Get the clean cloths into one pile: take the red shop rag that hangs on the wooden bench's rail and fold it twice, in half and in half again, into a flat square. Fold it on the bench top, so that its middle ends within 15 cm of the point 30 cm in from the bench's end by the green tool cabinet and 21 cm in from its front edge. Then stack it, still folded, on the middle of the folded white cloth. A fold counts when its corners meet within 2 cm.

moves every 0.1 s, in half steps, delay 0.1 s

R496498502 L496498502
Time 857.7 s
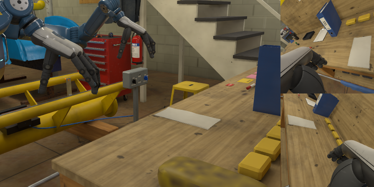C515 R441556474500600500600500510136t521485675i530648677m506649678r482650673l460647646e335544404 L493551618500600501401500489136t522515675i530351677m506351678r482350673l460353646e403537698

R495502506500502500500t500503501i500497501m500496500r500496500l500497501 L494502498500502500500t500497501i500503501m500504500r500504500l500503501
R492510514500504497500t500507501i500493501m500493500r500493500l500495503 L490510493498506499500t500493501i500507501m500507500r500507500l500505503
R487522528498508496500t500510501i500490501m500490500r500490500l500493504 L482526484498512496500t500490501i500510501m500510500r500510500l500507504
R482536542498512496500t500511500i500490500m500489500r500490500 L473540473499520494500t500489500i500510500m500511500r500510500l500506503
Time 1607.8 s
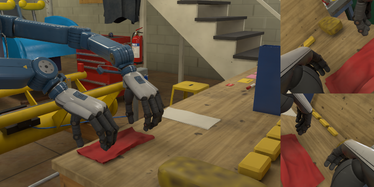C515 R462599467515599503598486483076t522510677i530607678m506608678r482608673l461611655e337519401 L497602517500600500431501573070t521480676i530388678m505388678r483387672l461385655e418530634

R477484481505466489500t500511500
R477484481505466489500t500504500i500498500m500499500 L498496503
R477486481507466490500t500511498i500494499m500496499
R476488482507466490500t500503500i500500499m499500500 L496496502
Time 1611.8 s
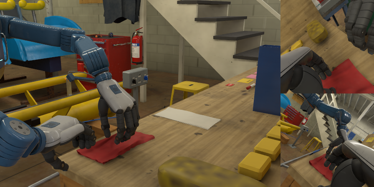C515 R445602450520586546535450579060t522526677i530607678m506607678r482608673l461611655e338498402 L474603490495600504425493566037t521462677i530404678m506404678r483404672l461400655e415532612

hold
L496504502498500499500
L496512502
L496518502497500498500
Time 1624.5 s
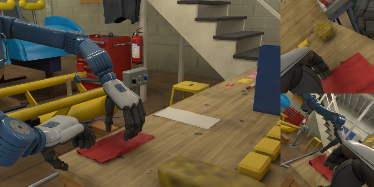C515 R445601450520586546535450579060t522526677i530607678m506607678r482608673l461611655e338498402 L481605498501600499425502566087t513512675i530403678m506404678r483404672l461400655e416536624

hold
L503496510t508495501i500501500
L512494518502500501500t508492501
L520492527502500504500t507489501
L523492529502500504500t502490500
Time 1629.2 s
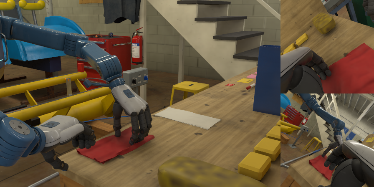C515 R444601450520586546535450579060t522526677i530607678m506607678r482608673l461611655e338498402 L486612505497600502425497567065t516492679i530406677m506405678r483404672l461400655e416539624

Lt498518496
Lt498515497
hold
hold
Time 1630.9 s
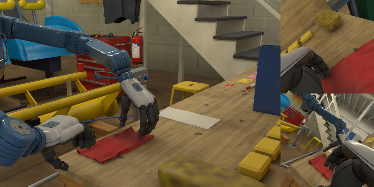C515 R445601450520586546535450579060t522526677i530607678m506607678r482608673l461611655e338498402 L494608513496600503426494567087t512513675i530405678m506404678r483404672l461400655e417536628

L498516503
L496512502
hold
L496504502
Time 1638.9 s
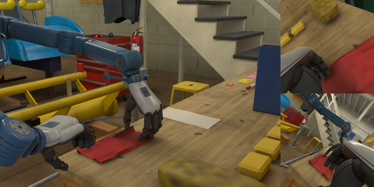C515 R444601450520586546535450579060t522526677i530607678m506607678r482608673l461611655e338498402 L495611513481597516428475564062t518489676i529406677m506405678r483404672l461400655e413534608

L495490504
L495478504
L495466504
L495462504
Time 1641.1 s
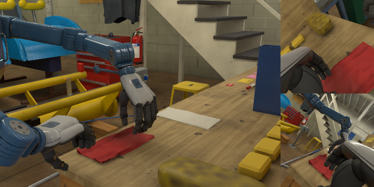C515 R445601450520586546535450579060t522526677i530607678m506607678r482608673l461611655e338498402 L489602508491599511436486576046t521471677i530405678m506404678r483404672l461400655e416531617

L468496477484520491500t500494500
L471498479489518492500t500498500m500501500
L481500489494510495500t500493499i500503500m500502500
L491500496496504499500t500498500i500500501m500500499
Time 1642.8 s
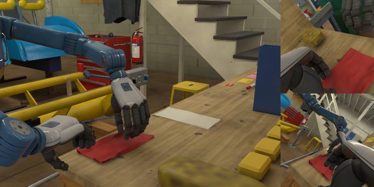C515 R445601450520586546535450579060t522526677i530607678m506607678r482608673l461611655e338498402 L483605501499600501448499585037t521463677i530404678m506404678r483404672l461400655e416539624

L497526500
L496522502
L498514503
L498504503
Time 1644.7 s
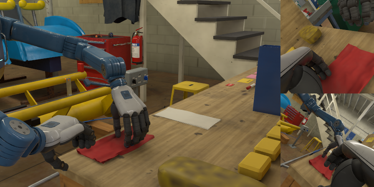C515 R444601450520586546535450579060t522526677i530607678m506607678r482608673l461611655e338498402 L483612501500600501448499585067t517493677i530405678m506405677r483404672l461400655e415543623

L499500502504500501500
hold
hold
hold
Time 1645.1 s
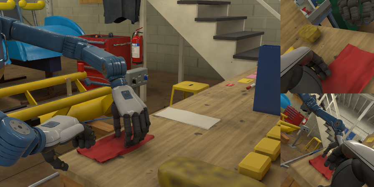C515 R445601450520586546535450579060t522526677i530607678m506607678r482608673l461611655e338498402 L483612501499600503448497585067t517493677i529405678m506405677r483404672l461400655e415542621

Lt498502502
Lt498503502
Lt498505501
Lt498513498
Lt497515497
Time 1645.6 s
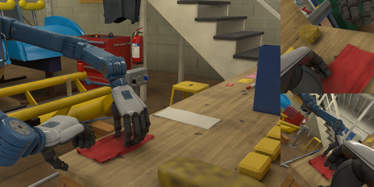C515 R444601450520586546535450579060t522526677i530607678m506607678r482608673l461611655e338498402 L483612501499600503448497585070t515496679i529405678m506404677r483404672l461400655e415542621

Lt497515497
hold
hold
hold
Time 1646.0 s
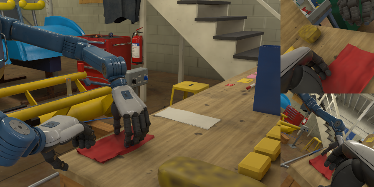C515 R444601450520586546535450579060t522526677i530607678m506607678r482608673l461611655e338498402 L483612501499600503448497585088t512514675i529405678m506404677r483404672l461400655e415542621

L496502505495500496500e500504503
L495504506491500496500
L497502508492500497500
hold
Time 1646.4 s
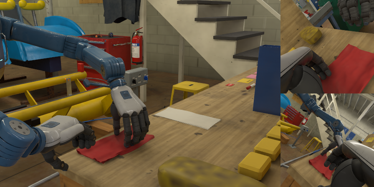C515 R444601450520586546535450579060t522526677i530607678m506607678r482608673l461611655e338498402 L483612501501600498448502585088t512514675i529405678m506404677r483404672l461400655e415542625

L498502503
hold
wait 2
L498496503
L498490503
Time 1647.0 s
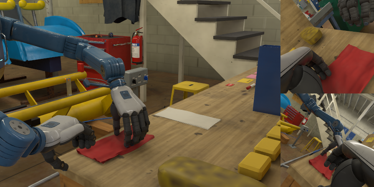C515 R444601450520586546535450579060t522526677i530607678m506607678r482608673l461611655e338498402 L483612501501600498448502585089t512514675i529405678m506404677r483404672l461400655e415543626

L498480503
L498468503
L498456506
L502452511500498500500
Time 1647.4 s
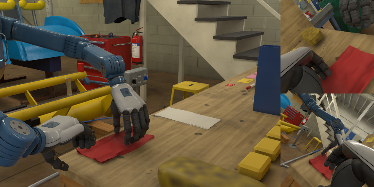C515 R445602450520586546535450579060t522526677i530607678m506607678r482608673l461611655e338498402 L483609501501600498448502585089t512514675i529404678m506404678r483404672l461400655e416541626

L516464529502494501500
L532480548502488501500e505484514
L545490564502484501500e505488524
L547494571500482503500e504496525
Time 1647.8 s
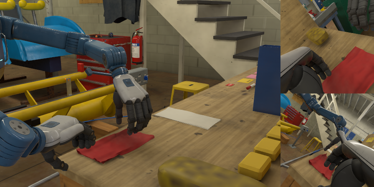C515 R444601450520586546535450579060t522526677i530607678m506607678r482608673l461611655e338498402 L487602507501600499444502583089t512514675i529404678m506404678r483404672l461400655e417537631

L548496574500482503500e504496525
L548496574502484501500
L549496575503482500500
L547496571502482501500
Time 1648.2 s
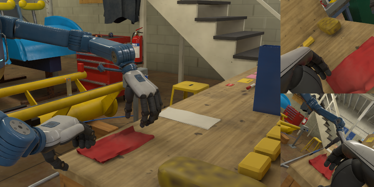C515 R445601450520586546535450579060t522526677i530607678m506607678r482608673l461611655e338498402 L498601523500600499433500574089t512514675i529404678m506404678r483404672l461400655e418535640

L540496558502486501500
L525496540503492500500
L512496521503496500500
hold
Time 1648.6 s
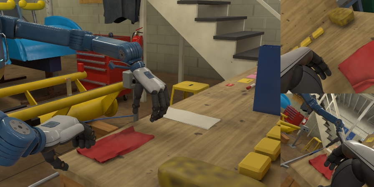C515 R445601450520586546535450579060t522526677i530607678m506607678r482608673l461611655e338498402 L507601536499600500426499567089t512514675i529404678m506404678r483404672l461400655e418535645

hold
hold
hold
L494498498t509494502
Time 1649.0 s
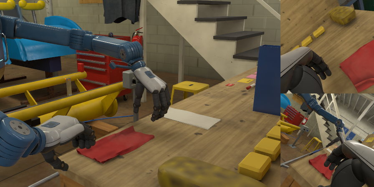C515 R445602450520586546535450579060t522526677i530607678m506607678r482608673l461611655e338498402 L507601536499600501425498567089t512514675i530404678m506404678r483404672l461400655e418535645

L493498493t509490502
L489498485t508488501
L487498481t502489500
L485498479t501490500
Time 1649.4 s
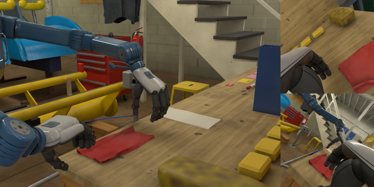C515 R445602450520586546535450579060t522526677i530607678m506607678r482608673l461611655e338498402 L506601534499600501425498567077t521502677i530404678m506404678r483404672l461400655e418535643

L485498479t500490500e499498474
L485498479t500489500e499496474
L485496479t500489500
L484498481t500489500
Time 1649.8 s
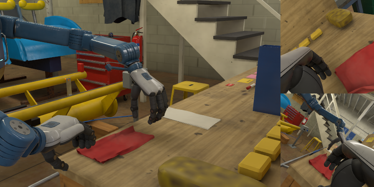C515 R445601450520586546535450579060t522526677i530607678m506607678r482608673l461611655e338498402 L503601528499600501425498567064t522489677i529404678m506404678r483404672l461400655e418534640

L486498482t500489500
L486500485t500488500
L488500486t500488500
L488500489t500488500
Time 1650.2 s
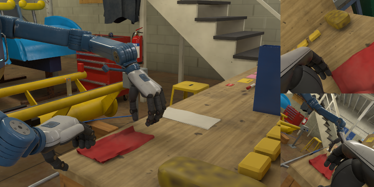C515 R445602450520586546535450579060t522526677i530607678m506607678r482608673l461611655e338498402 L501602524499600501425498566050t522476677i529404678m506404678r483404672l461400655e418534638

L489500492t500493500
L489500495t500494500
L490500493i500502500m500501500
L490500493t500492498i500504499m500502499
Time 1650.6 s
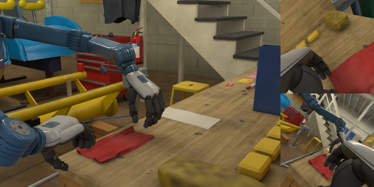C515 R445602450520586546535450579060t522526677i530607678m506607678r482608673l461611655e338498402 L499602522499600501425498567040t522466677i529404678m506404678r483404672l461400655e418535636

L490500493t499498500i501500500m500500501
L490500493i500498500
L489502492m500499501
L489504495
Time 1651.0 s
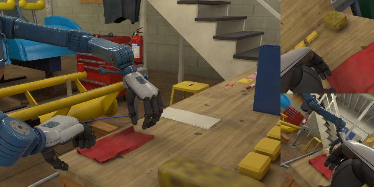C515 R445601450520586546535450579060t522526677i530607678m506607678r482608673l461611655e338498402 L498603520499600501425498567037t521463677i530405678m506404678r483404672l461400655e418535635

L491508496
L494516498
L497524500
L499526502
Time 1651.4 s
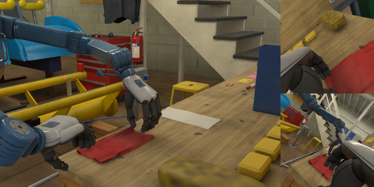C515 R445601450520586546535450579060t522526677i530607678m506607678r482608673l461611655e338498402 L497607519499600501425498567038t521463677i530404678m506404678r483404672l461400655e417537634

L496526502
L496520502e497506488
L498512503e498504486
L498504503
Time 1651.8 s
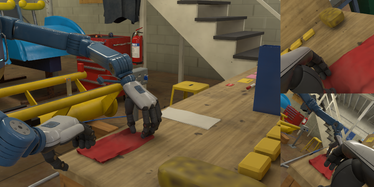C515 R445602450520586546535450579060t522526677i530607678m506607678r482608673l461611655e338498402 L497612519499600501425498567037t521463677i530404678m506405678r483404672l461400655e417539633

hold
hold
Lt499512500
Lt497523500
Lt497524500
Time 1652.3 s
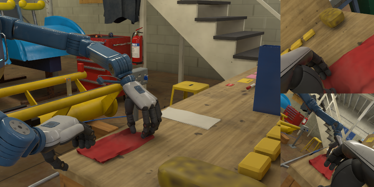C515 R444602450520586546535450579060t522526677i530607678m506607678r482608673l461611655e338498402 L497612519499600501425499567039t521465677i529405678m506405678r483404672l461400655e417540633

Lt497520499
Lt498513499
Lt498510500
hold
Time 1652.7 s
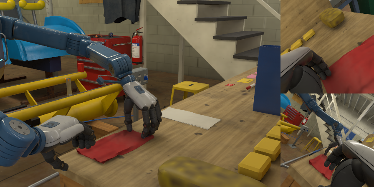C515 R444601450520586546535450579060t522526677i530607678m506607678r482608673l461611655e338498402 L497612519499600501425499567063t517489676i529405678m506406678r483404672l461400655e417540633

hold
hold
hold
L496504505497500498500
L496504505496500495500
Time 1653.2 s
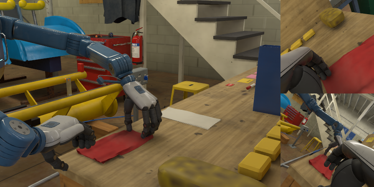C515 R444601450520586546535450579060t522526677i530607678m506607678r482608673l461611655e338498402 L497612518499600500425499567064t517491677i529405677m506406677r483404672l461400655e417540633

hold
L495506504497500498500
hold
hold
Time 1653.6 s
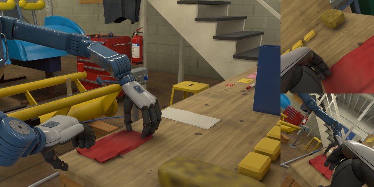C515 R444601450520586546535450579060t522526677i530607678m506607678r482608673l461611655e338498402 L497612519501600499425501567066t516492677i529404678m506405678r483404672l461400655e417540635

hold
R503494507495502504500t500501500r500498500l500498500
R508492513488504506500t500506499i500497500m500499500 L498506503
R516492522483508510500t500502500i500499500r500499500l499500500e520468510
R521494525478512514500t500503500i500498500r500499500l500499500
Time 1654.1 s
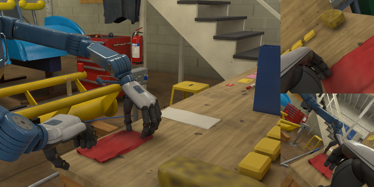C515 R446601451519589542537454581058t522527677i530607678m506607678r482607673l461609655e339496402 L497612518501600499425501567066t516492677i529404678m506405678r483404672l461400655e417540635

R526494529474514516500t500498500m500499500
R529494528472514515500l500499500
R529496528473512513500
R529498528475512514500
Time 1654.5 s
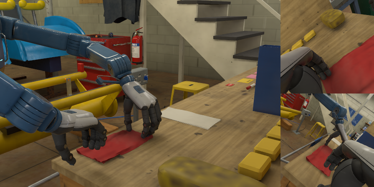C515 R451602455511597524549474583056t522528676i530605678m506606678r482606673l461609655e349482408 L497612518501600499425501567067t516492677i529404678m506405678r483404672l461400655e417540635

R529498528475514514500
R529498528473514513500 L496506505498500499500
R528502530476512512500 L498504503500500500500
R526506529481508509500 L499504502502500501500
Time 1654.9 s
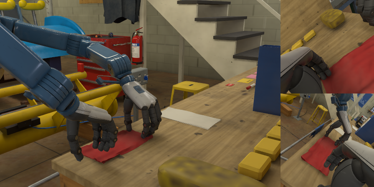C515 R458602460500600504559497581056t522528676i530605678m506606678r482606673l461609655e366465422 L497612519500600499425501567067t516492677i529404678m506405678r483404672l461400655e417540635

R522512528488504503500 L500500500505500506500
R515516523494502501500 L500498500509500509500
R511520515 L497498500507500507500
R504522508 L496498502505500504500
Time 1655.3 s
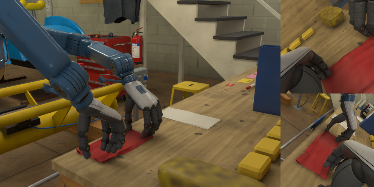C515 R463605466495600494562508578056t522528676i530605678m506606678r482606673l461609655e379459433 L497612518496600503426495567067t516493677i529405678m506406678r483404672l461400655e417539630

R499520504 L498498503503500502500
R498518503
R496514502
R499510502
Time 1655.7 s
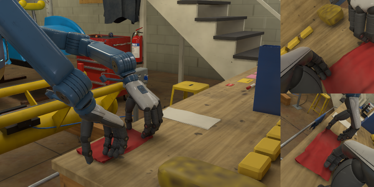C515 R464611467495600494562508578056t522528676i530605678m506606678r482606673l461609655e381463433 L497611518493600505426492566067t516493677i529405678m506405678r483404672l461400655e416538628

R497506500i500501500
hold
Rm499501501
hold
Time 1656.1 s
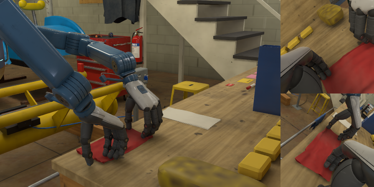C515 R464612467496600495562507578055t522528676i530604678m506604677r482606673l461609655e381465431 L497611519494600505426492566067t516493677i529405678m506405678r483404672l461400655e416538628

Ri500502500m499502501
L498500503
Ri501503501m500502502 L499500504
Rm500503502 L501500506
L501500508
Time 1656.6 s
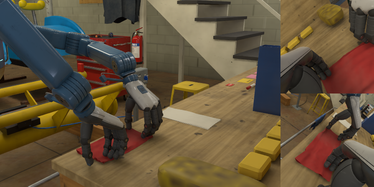C515 R464612467496600495562506578055t522528676i530604678m506604677r482606673l461609655e381465431 L497611519494600505426492566067t516493677i529405678m506405678r483404672l461400655e416538628

L501500508
L501500508
Rm499504501 L503500507
Ri500503500
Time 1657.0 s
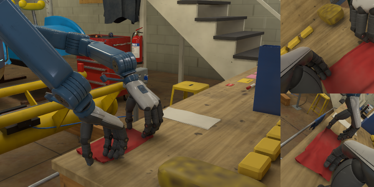C515 R464612467496600495562506578055t522528676i530605678m506604678r482606673l461609655e380465431 L498611519494600505426492566067t516493677i529405678m506405678r483404672l461400655e417538628

Rm499504502
Rm500504502 L499500504
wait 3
Rm500505502 L501500506
Ri500501500
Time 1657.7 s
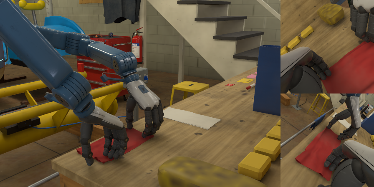C515 R464612467496600495562506578056t522528676i530606678m506604678r482606673l461609655e380465431 L498611520494600505426492567067t516493677i530405678m506406678r483404672l461400655e416538628

L500498507
L500498507
Ri500500501 L503496507
Rm499506502 L501494506
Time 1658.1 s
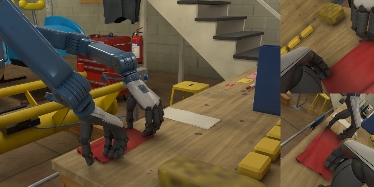C515 R464612467497600495562506578056t522528676i530606678m506604678r482606673l461609655e380465431 L498611520494600505426492566067t516493677i530405678m506405678r483404672l461400655e417538629

L499490504
L499484502
L499472502
L499464504e502482494
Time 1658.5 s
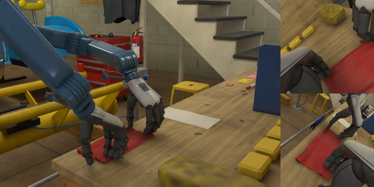C515 R464612467496600495562506578056t522528676i530605679m505605678r482606673l461609655e380465431 L499609521493600506426491566069t516495677i530404678m506404678r483404672l461400655e417537629

Ri500500499 L506460512498500499500e504478501
Rm500505502 L514464522497500498500
L527476541495500496500
L540488558495500494500
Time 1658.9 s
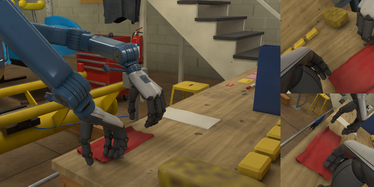C515 R464612467497600495562506578056t522528676i530605678m506605678r482606673l461609655e380465431 L501602524495600504426494566069t516495677i530404678m506404678r483404672l461400655e418533632

L539494555495500494500
L528496543495500496500
L514498522
hold
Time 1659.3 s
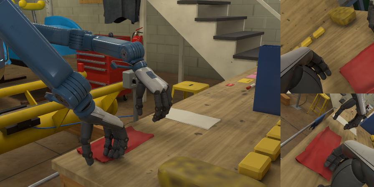C515 R464612467497600495562506578056t522528676i530605678m506605678r482606673l461609655e380465431 L509601535499600501425499567069t516495677i529404678m506404678r483404672l461400655e418534641

L496498499
hold
R496504499 Lt505499500i500491500m500490500r500490500l500491500
R496500499 L496496505500504497500t505495500
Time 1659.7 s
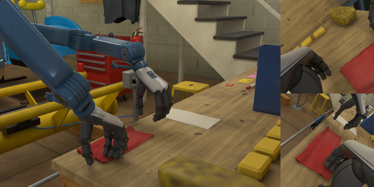C515 R464612467497600495562506578056t522528676i530605678m506605678r482606673l461609655e380465431 L509601535499600501425499567070t516495677i530404678m506404678r483404672l461400655e418535641

R497494500 L493494507500510497500t504492500
R499484502 L487492508498518496500t502490500
R500476503 L481492509499524494500t501489500
R503476507500500500500m500498499 L474492509497528493500t500489500e500504517
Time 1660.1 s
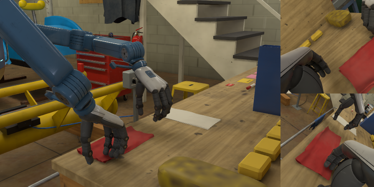C515 R464610467496600495562507578059t522528676i530605678m505610680r482606673l461609655e380464432 L508600535502600500433501574070t521486677i530395678m506394678r483394672l461392655e418535644

R505480511501500498500m500496498 L466492503497532493500t500492500e498506516
R509486511501500498500m500496498 L462492498499534492500t500493500e495520511
R512490514501500498500 L459496495497534493500t500498499e495524506
R514492515502500497500m500499500 L460498498497534493500t500494499i500502500m500502499
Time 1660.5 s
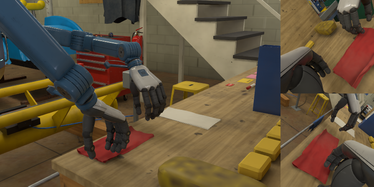C515 R466606469497600496562505578057t522528676i530605678m506606678r482606673l461609655e380462433 L501599535508600498453505588059t521476677i530395678m506394678r483394672l461391655e417537650

R512490514 L460498498499534494500t500498500i500499500m500501500
R511490513503500500500 L458496497499534494500t500498500i500501500m500501500
R511490515504500498500 L458496497497534493500i500499500m500499500
R511492515 L460496498497534493500
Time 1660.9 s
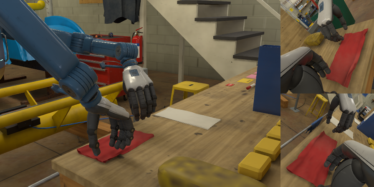C515 R470605472498600498562503578057t522528676i530605678m506606678r482606673l461609655e381462433 L493599534514599495478508597056t522473676i530396678m506396678r483394672l461391655e416541655

R512492514502500497500 L460498498499534494500
R512490514502500497500 L459496495499534494500
R512490514502500497500 L459498495499534494500e498512489
R514490515502500497500 L459496495499534494500e499510487
